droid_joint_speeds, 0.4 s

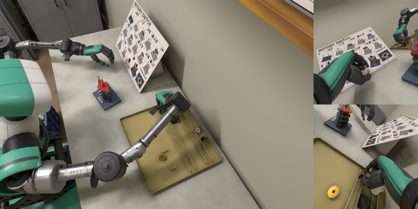R joints 121 27 -77 48 120 -88 -63, 698 -132 38, 0 5 -100, 4 100 5, 10, tips 15 29 125, 15 64 126, 7 44 74, -10 40 66, -21 39 60. L joints 112 97 -78 134 75 -20 34, 569 224 78, 50 -43 -75, -75 22 -63, 20, tips 15 -30 124, 21 -64 125, 4 -65 125, -12 -65 122, -27 -67 109. Torso joints 49. Base. Camera 432 -577 806, 27 51 -82, 89 -45 2

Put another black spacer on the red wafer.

[-0.01, 0.01, 0.00, 0.02, 0.00, 0.01, 0.00, 0.97, 0.000, 0.008, 0.000, 0.001, -0.001, 0.000, -0.002, 0.000, 0.001, 0.000, 0.000, 0.000, 0.002, 0.000, 0.000, 0.00, 0.00, 0.00, 0.00, 0.00, 0.00, 0.00, 0.79, 0.000, 0.000, 0.000, 0.000, 0.000, 0.000, 0.000, 0.000, 0.000, 0.000, 0.000, 0.000, 0.000, 0.000, 0.000, 0.000, 0.000, 0.000, 0.000]
